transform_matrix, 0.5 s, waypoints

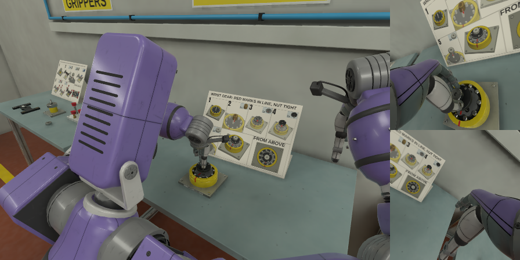R 527 -341 1169, 0 0 -100, 100 0 0, 96, tips 15 -12 123, 21 106 124, 4 106 125, -13 107 122. L 529 61 953, 0 -1 -100, -80 -60 0, 26, tips 15 -26 125, 23 -66 126, 6 -68 125, -10 -40 65. Base. Camera -48 -334 1463, 71 53 -47, 59 -81 -2
right matrix: 0.000 1.000 -0.001 0.527 1.000 0.000 0.000 -0.341 0.000 -0.001 -1.000 1.169; gripper: 0.096; thumb: 0.015 -0.012 0.123; index: 0.021 0.106 0.124; middle: 0.004 0.106 0.125; ring: -0.013 0.107 0.122
left matrix: 0.601 -0.799 0.003 0.529 -0.799 -0.601 -0.008 0.061 0.008 0.002 -1.000 0.953; gripper: 0.026; thumb: 0.015 -0.026 0.125; index: 0.023 -0.066 0.126; middle: 0.006 -0.068 0.125; ring: -0.010 -0.040 0.065
base: 0.000 0.000 0.000

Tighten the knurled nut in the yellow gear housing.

right matrix: 0.000 1.000 -0.001 0.527 1.000 0.000 0.000 -0.340 0.000 -0.001 -1.000 1.170
left matrix: -0.252 -0.968 -0.003 0.529 -0.968 0.252 0.001 0.061 0.000 0.003 -1.000 0.952; gripper: 0.007; thumb: 0.017 -0.043 0.120; index: 0.022 -0.058 0.123; middle: 0.006 -0.060 0.123; ring: -0.010 -0.041 0.061
